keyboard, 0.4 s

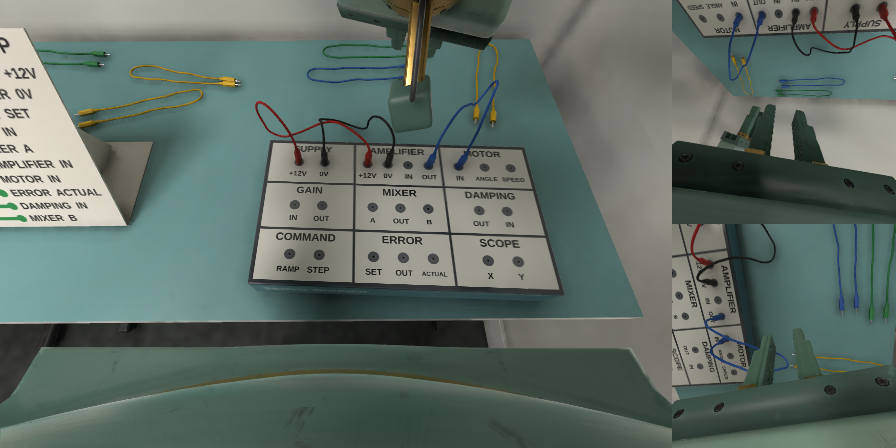R 190 274 456, -21 98 -2, -9 0 100, 22. L 78 191 282, 21 79 58, -94 0 34, 21. Base. Head 0 66. Camera 499, 0 91 40, 100 0 0

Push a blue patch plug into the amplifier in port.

B 33 18 2.3
